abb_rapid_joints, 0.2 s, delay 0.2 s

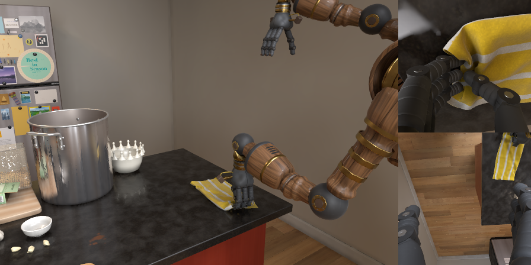R joints 111 -21 6 8 -116 -67, 666 15 1461, 0 0 -100, 0 100 0, 126, tips 0 -75 145, 23 74 147, 0 74 147, -23 74 147. L joints 17 12 91 12 -104 166, 548 312 931, 5 -1 -100, 97 -24 5, 1, tips 0 8 143, 23 -10 146, 0 -10 146, -23 -8 145. Torso joints 908. Camera -248 1031 1514, 79 -54 -28, -56 -83 0
T_ROB_R: MoveAbsJ [111.4,-21.0,6.2,8.4,-116.1,-66.6], vmax, fine, tool0;
T_ROB_R: g_MoveTo 126.1;
T_ROB_R: Set_thumb [0.0,-75.3,145.1];
T_ROB_R: Set_index [23.0,73.6,146.7];
T_ROB_R: Set_middle [0.0,73.6,146.7];
T_ROB_R: Set_ring [-23.0,73.6,146.7];
T_ROB_L: MoveAbsJ [16.5,11.6,90.6,12.3,-104.0,166.3], vmax, fine, tool0;
T_ROB_L: g_MoveTo 0.5;
T_ROB_L: Set_thumb [0.0,7.9,143.0];
T_ROB_L: Set_index [23.0,-9.5,145.9];
T_ROB_L: Set_middle [0.0,-10.3,145.9];
T_ROB_L: Set_ring [-23.0,-8.2,145.3];
Set_torso [908.5];

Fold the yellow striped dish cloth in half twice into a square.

T_ROB_L: MoveAbsJ [15.7,12.0,91.2,12.6,-104.0,166.4], vmax, fine, tool0;
T_ROB_L: g_MoveTo 30.4;
T_ROB_L: Set_thumb [0.0,29.3,146.1];
T_ROB_L: Set_index [23.0,-18.4,146.6];
T_ROB_L: Set_middle [0.0,-21.0,147.1];
T_ROB_L: Set_ring [-23.0,-22.5,147.4];
